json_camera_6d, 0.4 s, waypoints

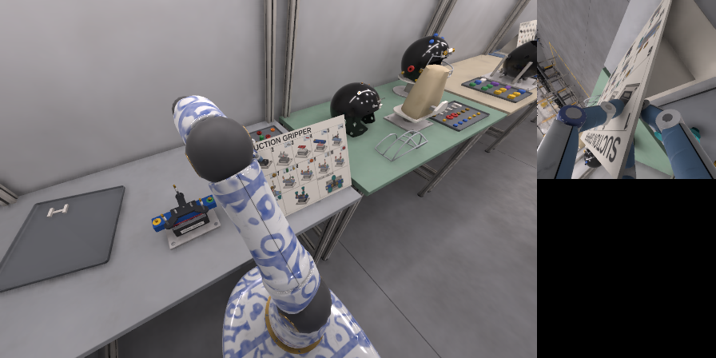R -36 -70 666, 74 46 49, -44 -22 87, 0, tips 0 -11 145, 5 2 146, -6 2 145. Base. Head -30 47. Camera 657, 0 -68 -73
{"arm": {"position": [-0.036, -0.070, 0.666], "rotation": [-0.507, 0.861, -0.040, -0.436, -0.216, 0.874], "gripper": 0.000, "thumb": [0.000, -0.011, 0.145], "index": [0.005, 0.002, 0.146], "middle": [-0.006, 0.002, 0.145]}, "base": [0.000, 0.000, 0.000], "head": [-0.524, 0.819]}

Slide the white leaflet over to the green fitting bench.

{"arm": {"position": [-0.016, -0.078, 0.673], "rotation": [-0.506, 0.862, -0.039, -0.436, -0.217, 0.873], "gripper": 0.007, "thumb": [0.000, 0.002, 0.137], "index": [-0.015, -0.009, 0.131], "middle": [0.013, -0.007, 0.132]}, "base": [0.000, 0.000, 0.000], "head": [-0.524, 0.819]}
